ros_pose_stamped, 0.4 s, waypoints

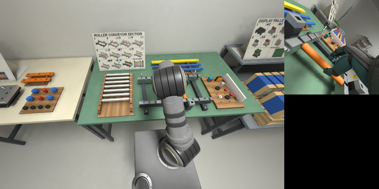R 460 -162 896, 0 -21 -98, 2 -98 21, 31, tips 12 18 104, 20 61 105, 5 61 105. Base. Camera 11 153 1466, 57 -4 -82, -7 -100 0
pose: {position: {x: 0.4601, y: -0.1624, z: 0.8957}, orientation: {x: 0.994, y: 0.011, z: 0.001, w: 0.106}}
gripper: {position: 0.0310}
thumb: {thumb_x: 0.0121, thumb_y: 0.0175, thumb_z: 0.1044}
index: {index_x: 0.0203, index_y: 0.0613, index_z: 0.1055}
middle: {middle_x: 0.0052, middle_y: 0.0610, middle_z: 0.1055}
base: {forward: 0.0000, left: 0.0000, turn_left: 0.000}

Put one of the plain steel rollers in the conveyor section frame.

pose: {position: {x: 0.4494, y: -0.0603, z: 0.9118}, orientation: {x: 0.977, y: 0.174, z: 0.020, w: 0.120}}
gripper: {position: 0.0313}
thumb: {thumb_x: 0.0122, thumb_y: 0.0172, thumb_z: 0.1044}
index: {index_x: 0.0203, index_y: 0.0610, index_z: 0.1058}
middle: {middle_x: 0.0052, middle_y: 0.0611, middle_z: 0.1055}
base: {forward: -0.0002, left: -0.0004, turn_left: 0.000}
